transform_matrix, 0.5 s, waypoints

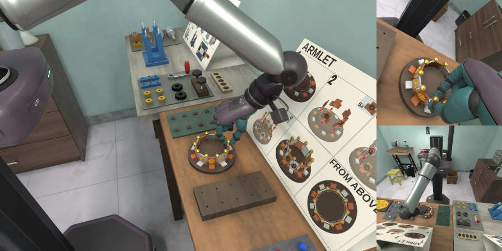R 552 -31 56, 3 10 -99, -95 31 0, 0, tips 17 37 124, 16 58 126, 7 45 63, -10 43 56, -22 42 51. Base. Camera 357 -486 525, 15 75 -64, 97 -24 -7
matrix: -0.303 -0.952 0.032 0.552 -0.948 0.305 0.096 -0.031 -0.101 -0.002 -0.995 0.056; gripper: 0.000; thumb: 0.017 0.037 0.124; index: 0.016 0.058 0.126; middle: 0.007 0.045 0.063; ring: -0.010 0.043 0.056; little: -0.022 0.042 0.051
base: 0.000 0.000 0.000

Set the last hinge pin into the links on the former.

matrix: -0.303 -0.952 0.033 0.552 -0.948 0.305 0.096 -0.030 -0.101 -0.002 -0.995 0.056; gripper: 0.011; thumb: 0.016 0.028 0.124; index: 0.015 0.065 0.126; middle: 0.007 0.044 0.069; ring: -0.010 0.041 0.062; little: -0.021 0.039 0.055
